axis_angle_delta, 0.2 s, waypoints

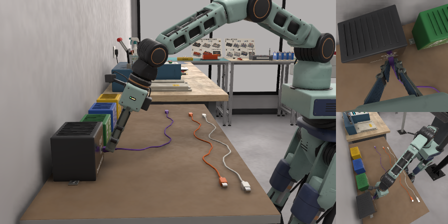R 728 310 928, 42 0 -91, 0 -100 0, 16. Base. Camera 607 1280 1244, -4 -97 -23, -100 4 0

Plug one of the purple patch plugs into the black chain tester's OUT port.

position: 1.2 0.0 0.0; rotation: 0.30 -0.92 0.23 0.7; gripper: 0.0
base: 0.0 0.0 0.0
